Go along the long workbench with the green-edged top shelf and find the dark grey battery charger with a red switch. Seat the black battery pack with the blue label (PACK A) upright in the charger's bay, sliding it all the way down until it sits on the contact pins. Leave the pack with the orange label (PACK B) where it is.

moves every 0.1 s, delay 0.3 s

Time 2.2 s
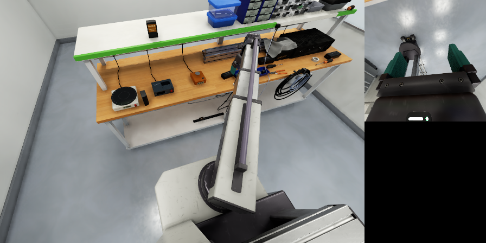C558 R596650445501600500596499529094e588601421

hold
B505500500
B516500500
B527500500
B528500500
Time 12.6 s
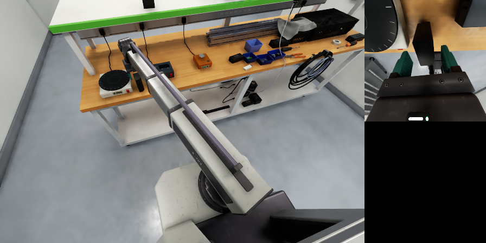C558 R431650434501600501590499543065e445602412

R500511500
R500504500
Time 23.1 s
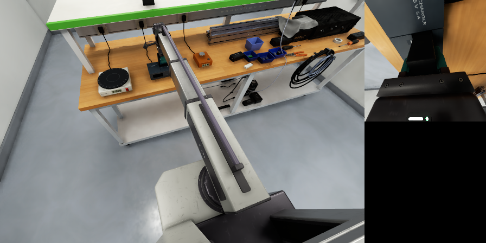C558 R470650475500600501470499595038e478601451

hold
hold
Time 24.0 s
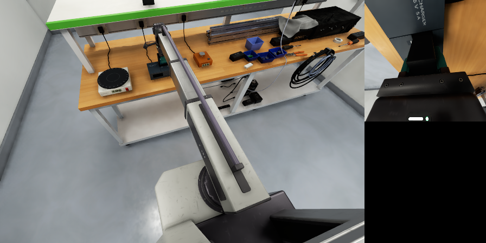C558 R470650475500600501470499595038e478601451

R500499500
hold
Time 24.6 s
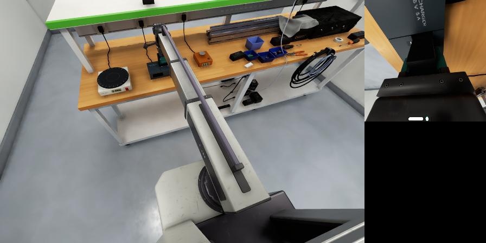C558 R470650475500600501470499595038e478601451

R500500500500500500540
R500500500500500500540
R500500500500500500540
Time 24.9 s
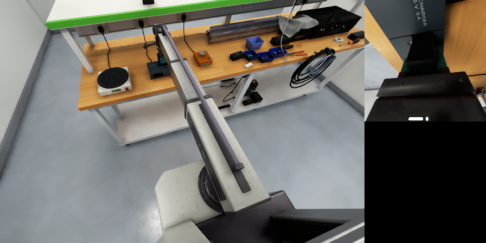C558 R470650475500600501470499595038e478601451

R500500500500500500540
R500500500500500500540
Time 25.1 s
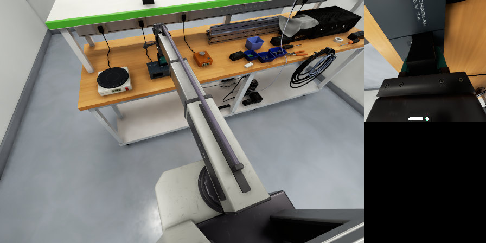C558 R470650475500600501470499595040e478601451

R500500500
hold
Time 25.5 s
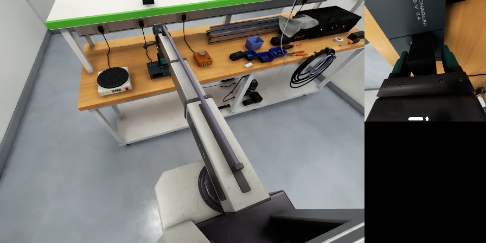C558 R470650475500600501470499595081e478601451

hold
hold
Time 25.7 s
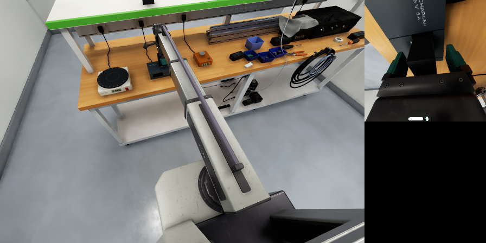C558 R470650475500600501470499595094e478601451

R500499500
R500495500e500495500
R500487500e500487500
R500478500e500480500
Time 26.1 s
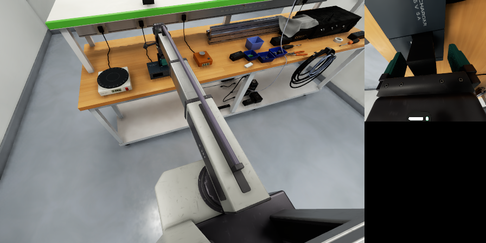C558 R470650475500600501470499595094e478601451

R500471500e500475500
R500467500e500474500
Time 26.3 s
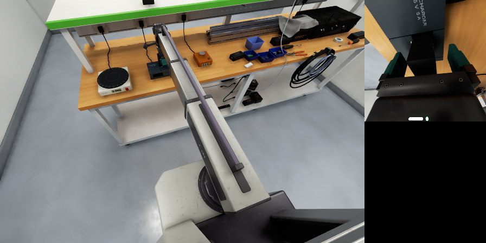C558 R470650475500600501470499595094e478600451

R500468500e500475500
R500469500e500475500
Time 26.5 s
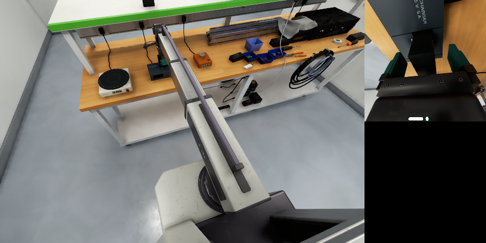C558 R470650475500600501470499595094e478600451

R500468500e500475500
R500468500e500475500
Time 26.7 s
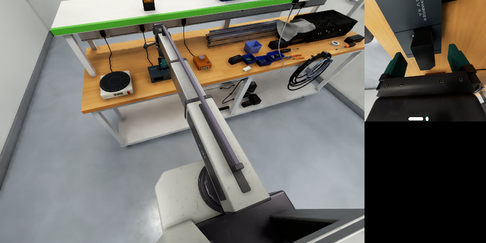C558 R470650475500600501470499595094e478600451

R500469500e500475500
R500472500e500475500
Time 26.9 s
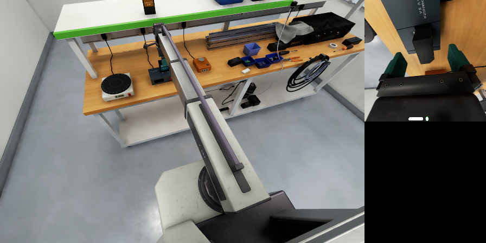C558 R470650475500600501470499595094e478600451

R500478500e500478500
hold
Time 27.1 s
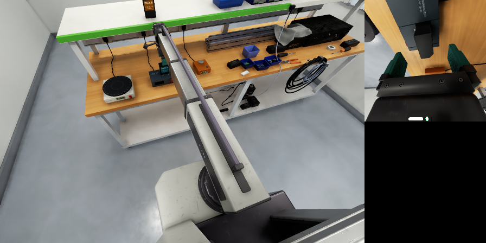C558 R470650475500600501470499595094e478600451

hold
hold
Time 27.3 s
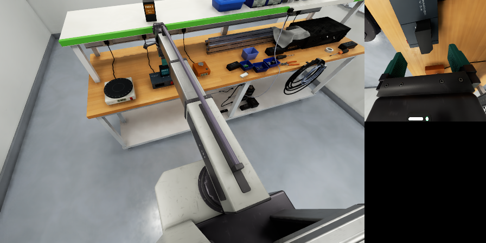C558 R470650475500600501470499595094e478600451

R500500500
hold
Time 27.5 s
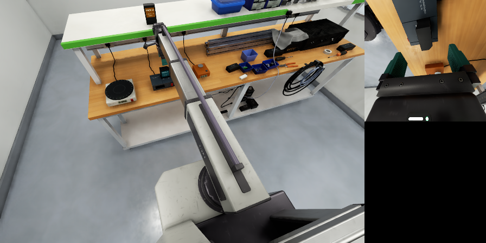C557 R470650475500600501470499595094e478601451

hold
R501500497
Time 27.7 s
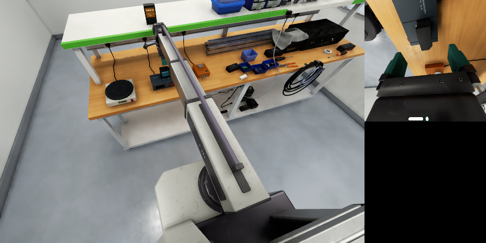C558 R470650475500600501470499595094e478601451

R503500493
R505500485
R507500478
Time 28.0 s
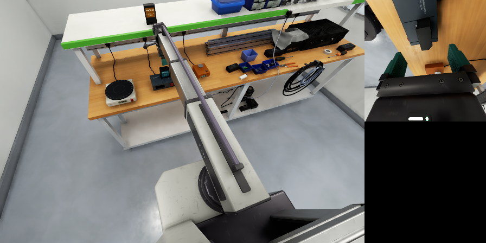C558 R470650474500600501470499595094e478601451

R508500472
R510500468
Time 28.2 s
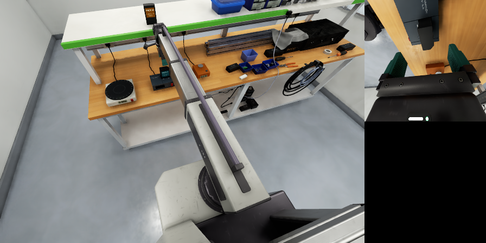C558 R471650472500600501470499595094e479601449

R512500466
R510500473
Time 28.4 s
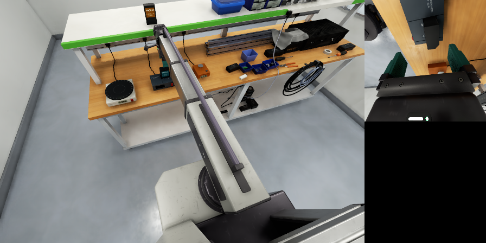C558 R473650467500600501470499595094e480601443

R506500486
hold
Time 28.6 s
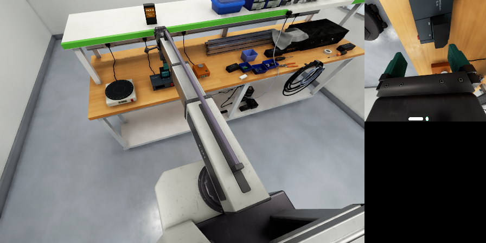C558 R475650461500600501470499595094e482601437

hold
R500500500
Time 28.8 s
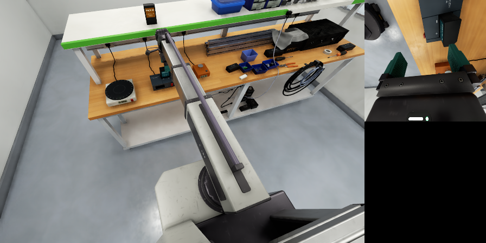C558 R476650457500600501470499595094e484601433

hold
hold
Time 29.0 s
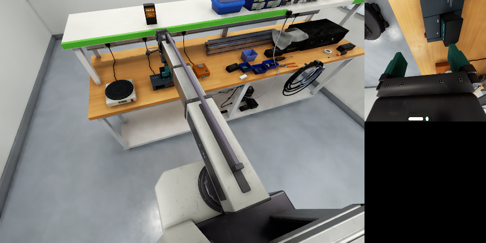C558 R476650457500600501470499595094e484601433

hold
hold
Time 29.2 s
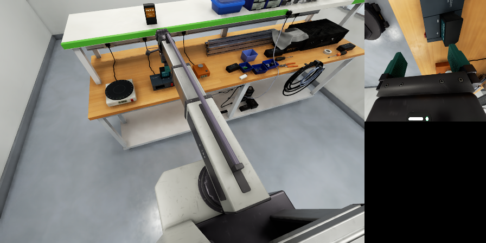C558 R476650457500600501470499595094e484601433

hold
hold
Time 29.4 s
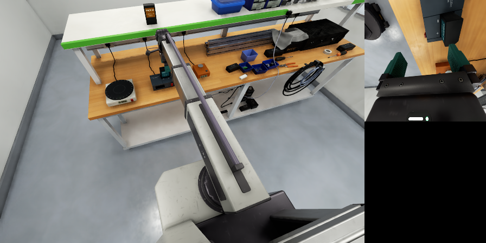C558 R476650457500600501470499595094e484601433

hold
hold
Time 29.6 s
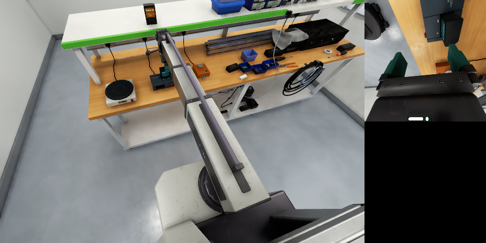C558 R476650457500600501470499595094e484601433

hold
hold
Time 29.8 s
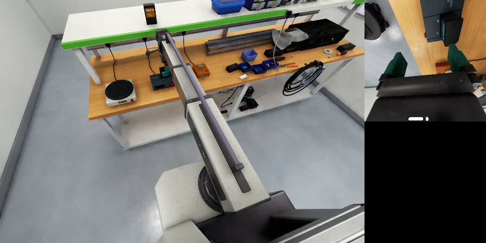C558 R476650457500600501470499595094e484601433

done
